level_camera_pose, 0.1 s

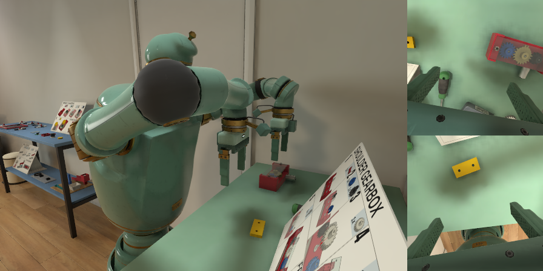R 78 240 585, -1 100 0, -48 0 -88, 110. L 256 232 743, -1 100 1, 54 0 84, 110. Base. Camera 399, 0 22 98, 100 2 0
R520560396499600500452500412110 L564558436499600501554500584110 B500500500

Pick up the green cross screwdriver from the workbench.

R519565396 L564563436499600501554500584110
